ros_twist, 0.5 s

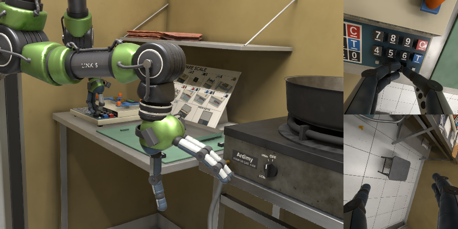R 334 -398 149, 48 -34 -81, 66 -47 59, 126, tips 0 -75 146, 12 74 147, -12 74 147. L 126 657 64, 0 0 -100, 61 -79 0, 3, tips 0 12 145, 12 -9 145, -12 -8 145. Base. Camera 185 -1006 423, 17 96 -21, 99 -16 5

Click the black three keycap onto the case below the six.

right_twist: {linear: {x: 0.000, y: 0.001, z: 0.000}, angular: {x: 0.00, y: 0.00, z: 0.00}}
right_gripper: {position: 0.126}
right_thumb: {thumb_x: 0.000, thumb_y: 0.000, thumb_z: 0.000}
right_index: {index_x: 0.000, index_y: 0.000, index_z: 0.000}
right_middle: {middle_x: 0.000, middle_y: 0.000, middle_z: 0.000}
left_twist: {linear: {x: 0.011, y: 0.003, z: 0.041}, angular: {x: 0.05, y: 0.03, z: -0.10}}
left_gripper: {position: 0.030}
left_thumb: {thumb_x: 0.000, thumb_y: 0.042, thumb_z: 0.006}
left_index: {index_x: 0.000, index_y: -0.038, index_z: 0.005}
left_middle: {middle_x: 0.000, middle_y: -0.039, middle_z: 0.004}
cmd_vel: {linear: {x: 0.000, y: 0.000}, angular: {z: 0.000}}
